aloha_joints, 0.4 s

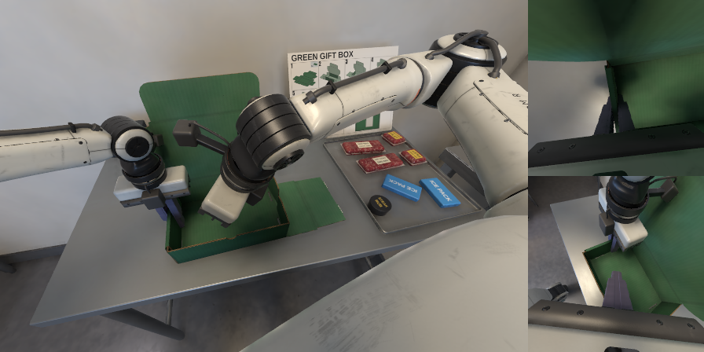R joints 96 40 -92 135 69 -74 55, 400 -54 140, 40 28 -87, 67 -73 8, 0. L joints 100 12 -115 83 104 -69 54, 484 37 29, -1 0 -100, -22 -98 0, 9. Torso joints 374. Base. Head -27 47. Camera 141 -36 492, 61 -31 -73, -46 -89 0
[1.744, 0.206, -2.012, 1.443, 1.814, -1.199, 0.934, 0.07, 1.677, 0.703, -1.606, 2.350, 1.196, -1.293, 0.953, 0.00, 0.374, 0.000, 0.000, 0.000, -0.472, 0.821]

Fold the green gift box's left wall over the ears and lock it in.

[1.748, 0.205, -2.012, 1.444, 1.814, -1.202, 0.936, 0.00, 1.573, 0.359, -1.661, 2.263, 0.795, -1.414, 1.490, 0.00, 0.372, 0.000, 0.000, 0.000, -0.472, 0.821]
